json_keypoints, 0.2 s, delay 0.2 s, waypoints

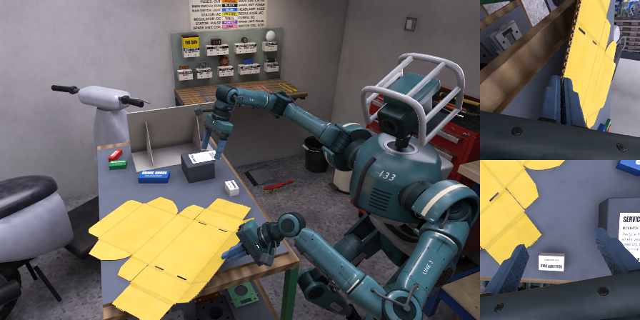R 537 -348 1034, 33 8 -94, 23 -97 0, 84. L 609 40 906, 74 -32 -60, 43 -46 78, 3. Base. Camera 822 690 1596, -31 -82 -49, -94 35 1
{"right": {"points": [497.0, -357.2, 1147.3, 524.7, -297.0, 1034.6, 548.5, -398.2, 1034.3]}, "left": {"points": [520.6, 78.5, 977.8, 613.6, 34.3, 915.2, 604.0, 44.8, 897.6]}, "base": [0.0, 0.0, 0.000]}

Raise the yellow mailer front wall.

{"right": {"points": [496.1, -357.2, 1147.4, 524.5, -296.8, 1035.0, 548.3, -398.0, 1034.7]}, "left": {"points": [481.3, 39.6, 985.2, 575.8, 18.0, 913.7, 564.4, 26.2, 899.1]}, "base": [-0.1, 0.2, 0.000]}
